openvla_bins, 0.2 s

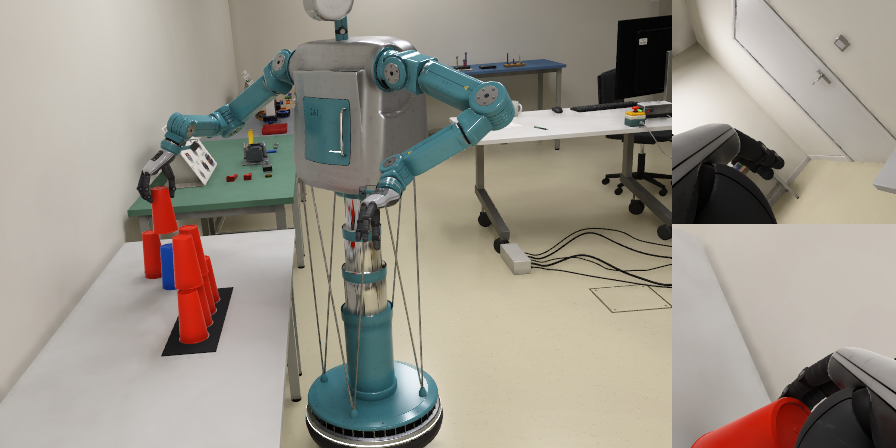R -531 -84 2103, 7 95 31, -83 23 -50, 52, tips 15 11 125, 21 78 126, 4 78 126. L 77 39 1612, -12 98 -18, 36 21 91, 96, tips 15 12 123, 21 -106 124, 4 -106 125. Base. Camera 826, -7 -95 -30

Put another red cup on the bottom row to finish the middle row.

151 140 100 127 111 123 98 128 128 128 128 128 128 128 128 128 128 128 128 128 128 128 255 128 128 128 128 128 128 128 128 128 128 128 128
